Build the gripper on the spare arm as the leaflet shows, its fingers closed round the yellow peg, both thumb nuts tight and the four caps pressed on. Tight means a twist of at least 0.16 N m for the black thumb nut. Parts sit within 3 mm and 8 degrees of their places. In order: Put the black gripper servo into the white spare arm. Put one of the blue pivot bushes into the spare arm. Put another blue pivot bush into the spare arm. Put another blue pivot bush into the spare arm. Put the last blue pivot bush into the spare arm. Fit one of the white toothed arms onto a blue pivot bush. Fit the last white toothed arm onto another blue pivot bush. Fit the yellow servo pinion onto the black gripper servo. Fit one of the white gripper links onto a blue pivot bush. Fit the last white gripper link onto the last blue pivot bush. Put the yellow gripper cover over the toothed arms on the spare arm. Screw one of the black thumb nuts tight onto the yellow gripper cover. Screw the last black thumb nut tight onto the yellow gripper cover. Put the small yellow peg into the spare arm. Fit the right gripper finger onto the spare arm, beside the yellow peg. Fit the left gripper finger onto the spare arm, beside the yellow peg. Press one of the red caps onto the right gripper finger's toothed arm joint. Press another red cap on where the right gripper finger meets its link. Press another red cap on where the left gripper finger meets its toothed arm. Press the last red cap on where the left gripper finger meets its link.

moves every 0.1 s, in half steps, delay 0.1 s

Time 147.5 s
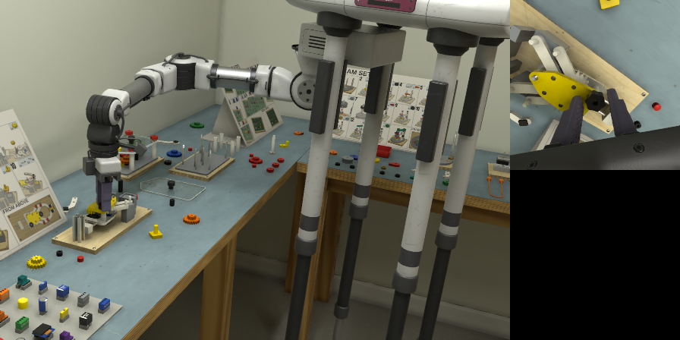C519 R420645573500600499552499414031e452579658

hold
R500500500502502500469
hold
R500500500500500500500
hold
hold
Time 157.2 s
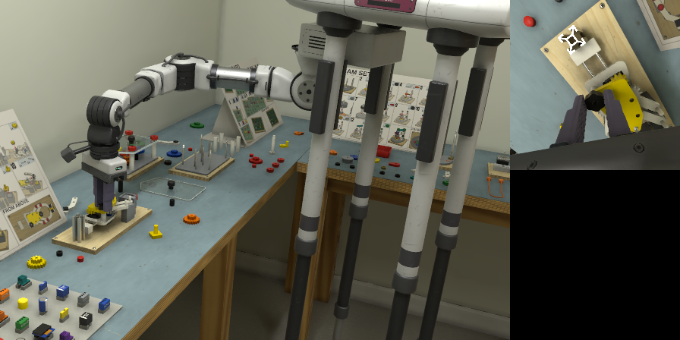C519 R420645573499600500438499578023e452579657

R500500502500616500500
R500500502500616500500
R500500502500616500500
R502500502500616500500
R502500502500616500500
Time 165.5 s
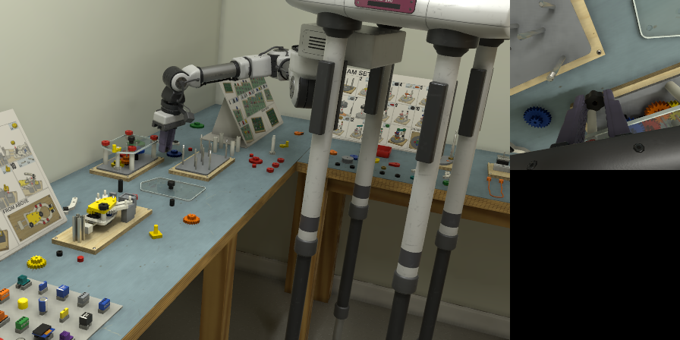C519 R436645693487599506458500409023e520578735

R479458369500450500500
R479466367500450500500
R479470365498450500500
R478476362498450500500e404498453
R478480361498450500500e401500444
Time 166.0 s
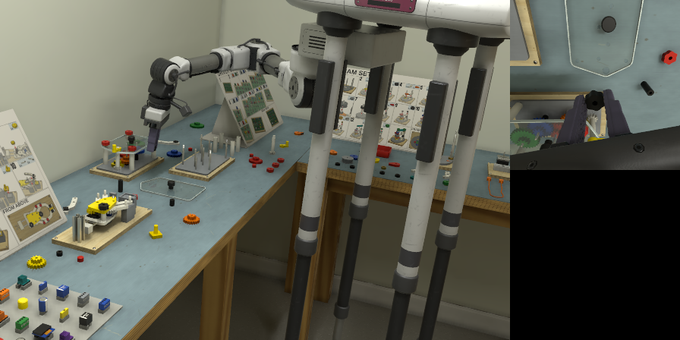C519 R431636659486599500500500400023e498574726

R478486361500448500500e403502439
R478488362500448502500
R478492361500448502500
R478496361500450500500
R480502363500450500500
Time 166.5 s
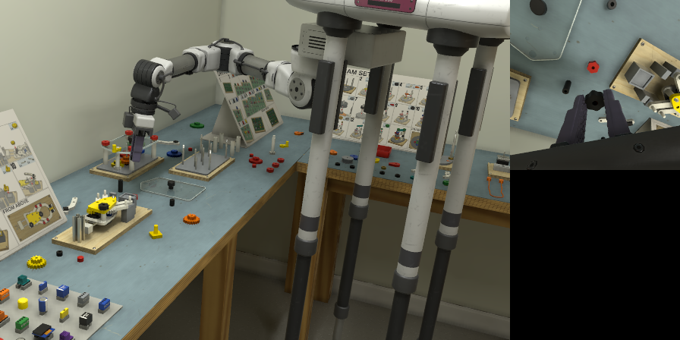C519 R425634623487599495544501410023e474573707

R479508365498450500500
R483514376498454502500
R486520393498460502500
R487528424500472502500
R493536458500484500500
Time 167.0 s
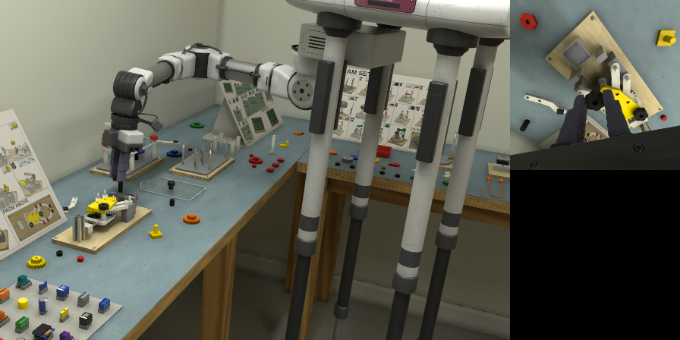C519 R422638594490599490573500432023e459576685

R497532483
R499516496498498502500
hold
R500500502500500500500
hold
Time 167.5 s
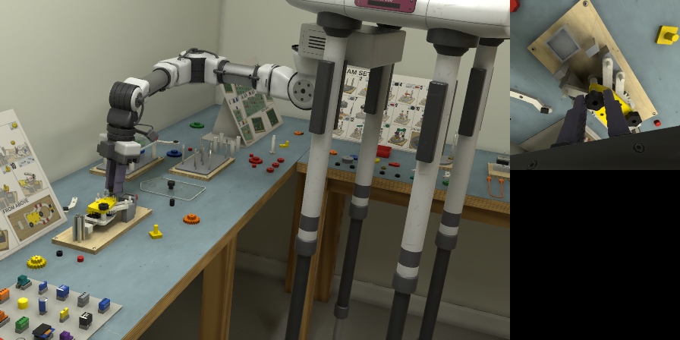C519 R421642592490599489575500434023e458578683

hold
R500504500
R502508500
R502510500
R500508500
R500508500
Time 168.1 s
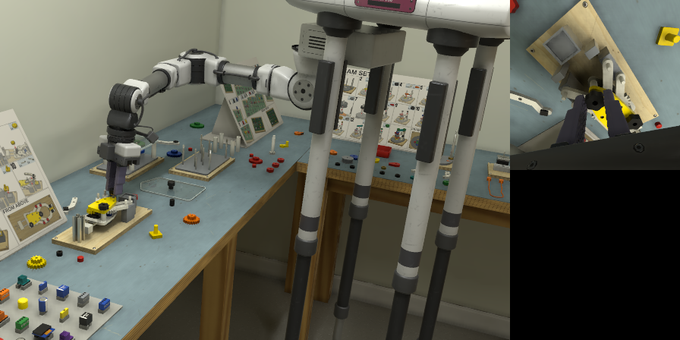C519 R421643592490599490575500434023e458579683

R500508500
hold
hold
R500502500500546500500
R500502500500594500500
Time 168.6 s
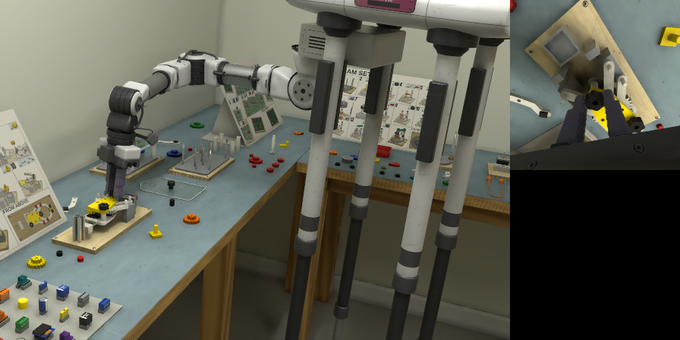C519 R421644592490599490574500433023e458579682

R500502500500622500500e490502478
R500502500500622500500
R500502500500622500500
R500502500500622500500
R500502500500624500500
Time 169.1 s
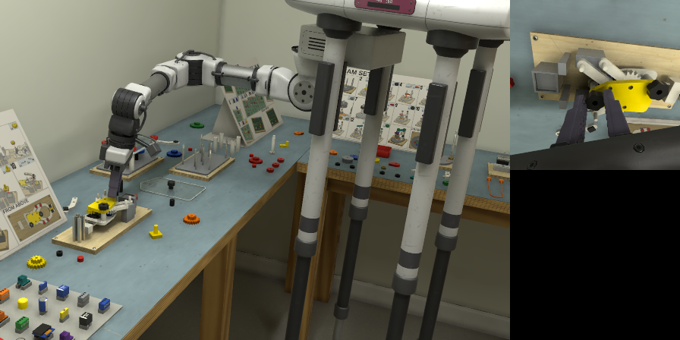C519 R421644592486599503481500402023e456579676

R500502500500622500500
R500502500500622500500
R500502500500622500500e493526474
R498502500500624500500
R498502500500624500500
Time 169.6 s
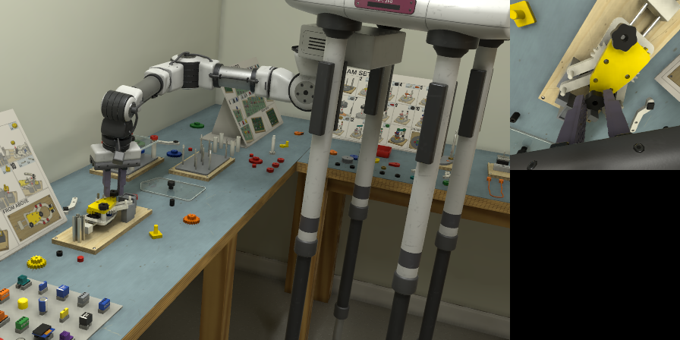C519 R421644592495599513405499469023e454583669

R498502500500622500500
R498502500500622500500
R498502500500622500500
R498502500500622500500
R498502500500622502500e505524513
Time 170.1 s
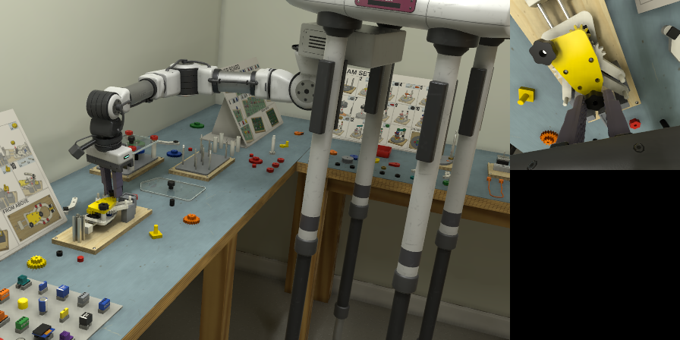C519 R421644592509599510427499568023e454586669

R498502500500624502500
R498502500500624502500
R498502500500622502500
R498502500500622502500
R498502500500622500500
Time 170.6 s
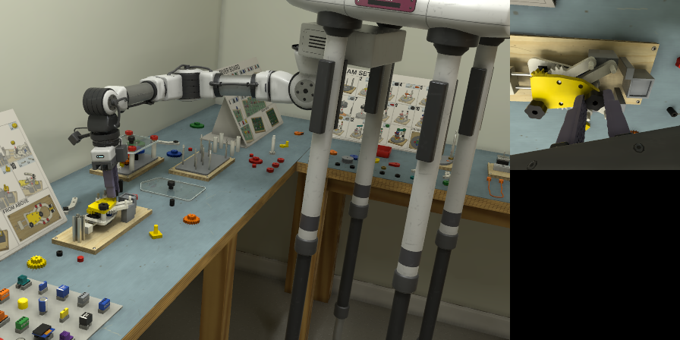C519 R421645592513599497524500597023e456590675

R498502500500622500500
R498502500500622500500e513518527
R498502500500624500500
R500500500500616500500
R500500500500576500500
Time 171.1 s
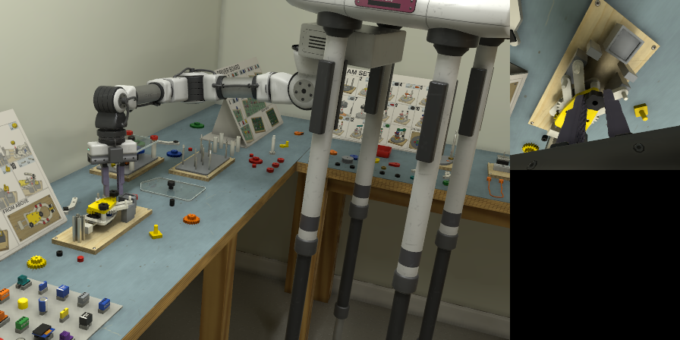C519 R421645592503599487597500526023e459593681

hold
hold
R500500500500500500500
hold
R500500500500500500510
R500500500500500500508
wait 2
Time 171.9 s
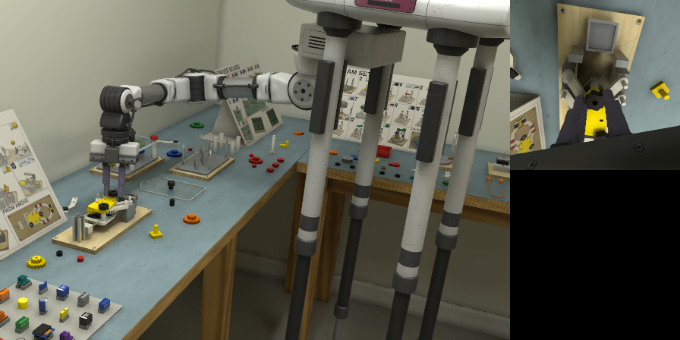C519 R421645592500599486600500503023e459593682

hold
hold
R500502500508500500500
R500504500522500501500
R498504500526474501500
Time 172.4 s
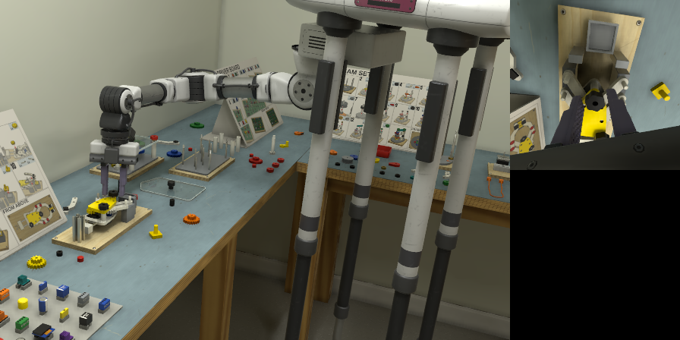C519 R421645593500600493600500503031e458591679

R498500498516428503500
R500500500506392501500
R502500502502378500500
R500500500500376500500
R500500500500374500500
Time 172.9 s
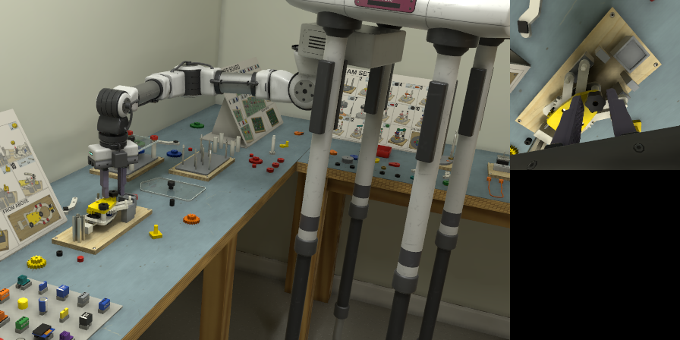C519 R421645592500600501564500577031e456587675

R500500500500374500500e500498500
R500500500500374500500
R500500500500374500500
R500500500500374500500
R500498500500374500500
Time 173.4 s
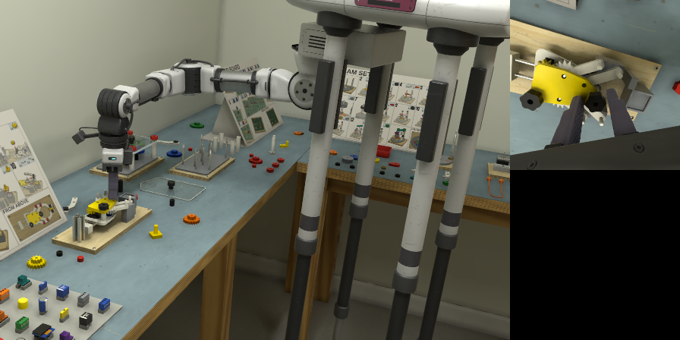C519 R421645592499600501461499592031e456585675

R500500500500376498500
R500500500500376498500
R500500500500374500500e500500500
R500500500498374500500
R500500500500374500500
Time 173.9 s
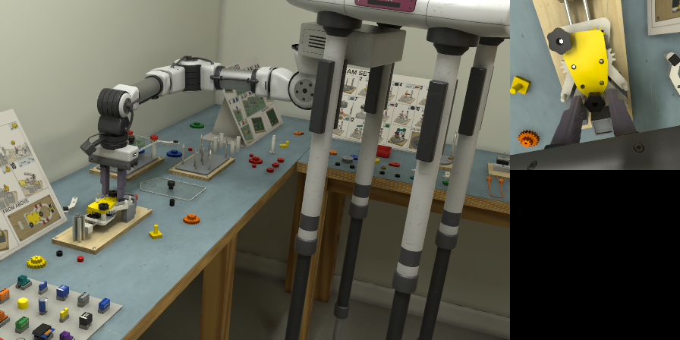C519 R421645592499600500400499508031e456583676

R500500502500376500500
R500500500500374500500
R500500500500374498500
R500500500500374500500
R500500500500376500500e500504500
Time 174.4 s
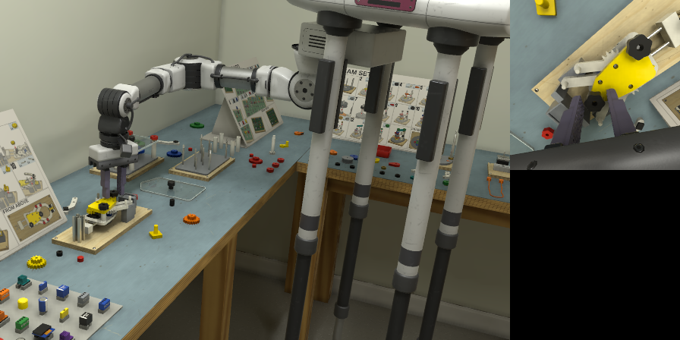C519 R421645592499600500447499415031e456581676

R500500500500376500500
R500500500500374498500
R500500500500374500500
R500500500500400500500
R500500500500448500500
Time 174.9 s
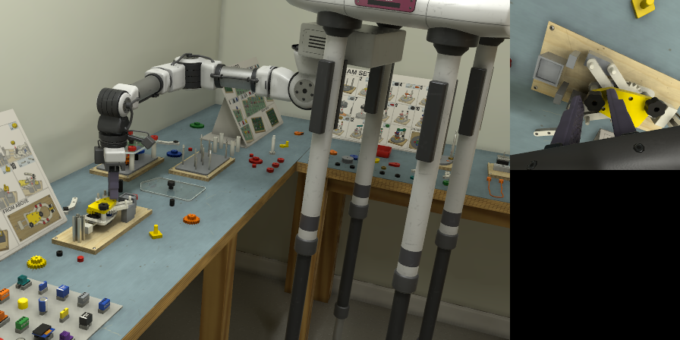C519 R421645592499600499546500411031e456581676

R500500500500484500500
hold
hold
R500500500500500500469
hold
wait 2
